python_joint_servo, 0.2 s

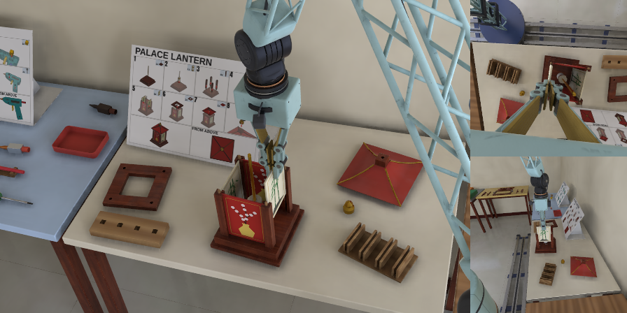R joints 39 36 119 0 25 -125, 542 -413 254, -1 1 -100, 100 -6 -1, 2. Torso joints 235. Base. Camera 166 568 1318, 31 -65 -70, -94 -34 -10
arm.servo_j([0.679, 0.635, 2.072, 0.001, 0.443, -2.187])
arm.gripper.move(0.002)
torso.move(0.235)
base.move(0.000, 0.000, 0.000)

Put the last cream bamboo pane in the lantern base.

arm.servo_j([0.679, 0.682, 2.086, 0.006, 0.372, -2.191])
arm.gripper.move(0.000)
